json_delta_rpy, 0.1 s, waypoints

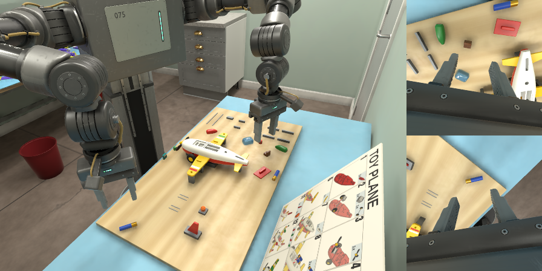R 534 -310 920, -1 1 -100, -31 -95 0, 55. L 567 160 902, -1 0 -100, -6 -100 0, 54. Camera 986 -390 1364, -67 49 -56, 62 79 -4

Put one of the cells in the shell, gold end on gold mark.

{"right": {"position": {"x": 0.2, "y": -0.5, "z": -0.4}, "rotation": {"roll": 0.1, "pitch": 0.1, "yaw": 0.1}}, "left": {"position": {"x": 74.5, "y": -37.9, "z": -42.3}, "rotation": {"roll": -0.2, "pitch": -0.5, "yaw": 17.1}}}
